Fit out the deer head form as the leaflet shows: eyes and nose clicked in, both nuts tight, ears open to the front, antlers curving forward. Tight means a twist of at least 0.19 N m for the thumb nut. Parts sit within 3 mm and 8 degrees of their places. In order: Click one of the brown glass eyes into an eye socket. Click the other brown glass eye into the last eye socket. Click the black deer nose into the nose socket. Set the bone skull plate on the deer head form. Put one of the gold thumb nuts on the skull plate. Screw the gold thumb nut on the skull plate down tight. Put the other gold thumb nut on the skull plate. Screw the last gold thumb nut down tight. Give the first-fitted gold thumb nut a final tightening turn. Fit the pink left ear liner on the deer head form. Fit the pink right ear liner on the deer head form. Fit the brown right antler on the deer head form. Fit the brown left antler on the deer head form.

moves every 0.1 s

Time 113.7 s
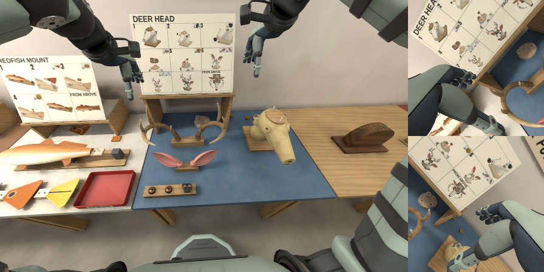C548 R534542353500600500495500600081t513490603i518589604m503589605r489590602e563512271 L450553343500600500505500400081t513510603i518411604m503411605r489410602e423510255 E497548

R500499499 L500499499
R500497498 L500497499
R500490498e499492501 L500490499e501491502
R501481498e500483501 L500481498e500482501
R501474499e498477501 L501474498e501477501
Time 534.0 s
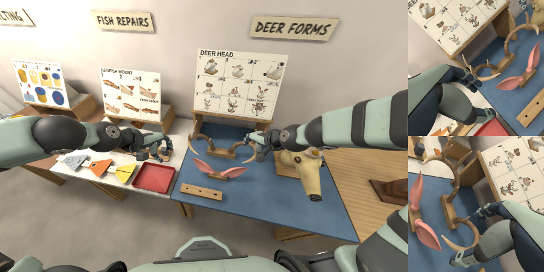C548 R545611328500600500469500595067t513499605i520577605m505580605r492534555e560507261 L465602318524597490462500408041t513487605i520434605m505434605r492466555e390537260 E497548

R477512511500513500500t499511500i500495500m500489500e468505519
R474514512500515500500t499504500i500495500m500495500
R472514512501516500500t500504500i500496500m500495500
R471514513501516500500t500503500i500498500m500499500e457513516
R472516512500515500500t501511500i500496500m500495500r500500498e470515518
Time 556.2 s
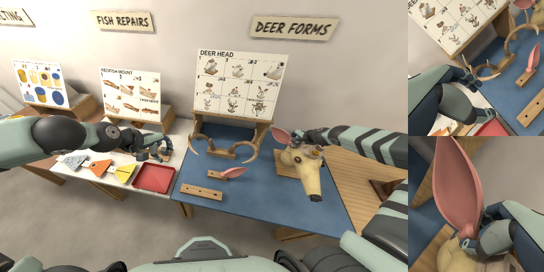C548 R615642361494600506526496597022t513522605i520558605m504555605r492536547e611554276 L465602318524597490462500408041t513487605i520434605m505434605r492466555e390537260 E497548

Rt500499500
R499498499t500498500i500501500m500502500
Rt500495500i500505500m500505500
Rt500492500i500508500m500510500r500500503
Rt500490500i500509500m501511501r500499505
hold
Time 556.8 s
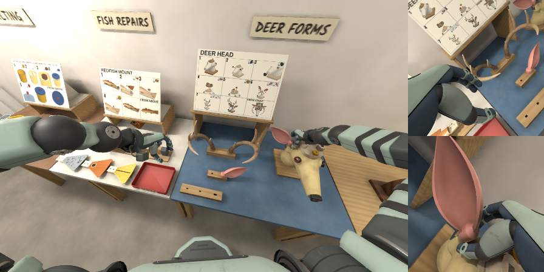C548 R615642361494600505526496597041t513512605i520567606m505566605r492535550e611554276 L465602318524597490462500408041t513487605i520434605m505434605r492466555e390537260 E497548

Rr500498506
hold
R500499498r500498505 L500500499t500502500i500498500m500498500
R501495498r500500505 L504501500t500504500i500496500m500496500
R501489498 L510503500501499502500
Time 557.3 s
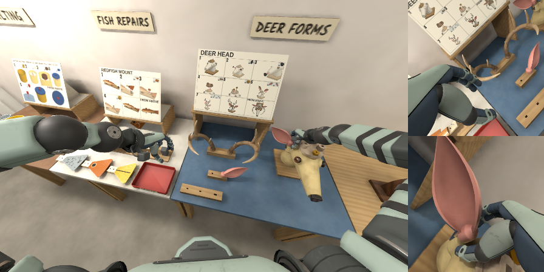C548 R615640361494600505526497597046t513510605i520569606m505568606r492533557e611554276 L467602318524597490462500407045t512490605i520432605m505432605r492466555e390537260 E497548

R500479498500501501500e502493493 L516505502501498503500
R499470499501501502500r500500499 L521508503501497504500
R499463499502502503500r500500498 L526510505501497504500
R499461498503503505500 L530511505502497504500
R497463497504504508500r500500498 L531512505502497505500
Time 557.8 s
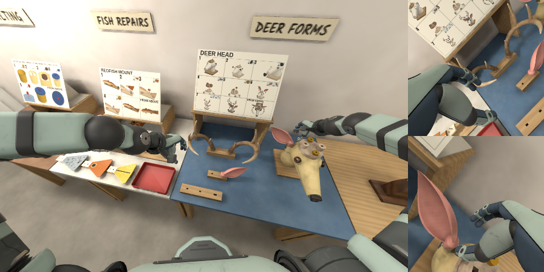C548 R614624361488599509529495595046t513510605i520569606m505568606r492534556e612548269 L479607321517598494467500406048t512491605i520430605m505430605r492466555e404530271 E497548

R493467497506505511500r500500499 L531513505502496505500
R487474496507505512500 L531513505502496505500
R482480496507506513500 L531511506502496505500
R478483496507507513500 L530511506502497505500
R478484497507507513500 L529511505502497504500e545503515
